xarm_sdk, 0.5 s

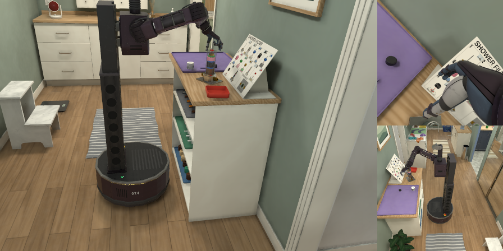R 532 14 1030, 2 -3 -100, 100 4 2, 74, tips 13 -4 105, 20 83 105, 5 82 105, -8 34 55, -18 33 50. Base. Camera -31 -1793 1463, 20 86 -46, 98 -21 5
arm.set_servo_cartesian([531.9, 13.5, 1029.6, 178.8, 1.9, 92.3])
arm.set_gripper_position(777)
arm.move_thumb(12.5, -4.1, 104.9)
arm.move_index(20.1, 82.7, 105.4)
arm.move_middle(5.4, 81.6, 105.4)
arm.move_ring(-8.2, 34.1, 55.5)
arm.move_little(-18.3, 33.0, 49.9)
base.move(0.0, 0.0, 0.0)

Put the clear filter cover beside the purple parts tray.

arm.set_servo_cartesian([485.1, -97.8, 1082.6, 180.0, 0.1, 83.2])
arm.set_gripper_position(850)
arm.move_thumb(12.5, -8.6, 104.0)
arm.move_index(20.1, 87.2, 104.6)
arm.move_middle(5.4, 87.9, 105.3)
arm.move_ring(-8.2, 34.1, 55.6)
arm.move_little(-18.1, 33.0, 49.9)
base.move(-0.1, 0.1, 0.0)
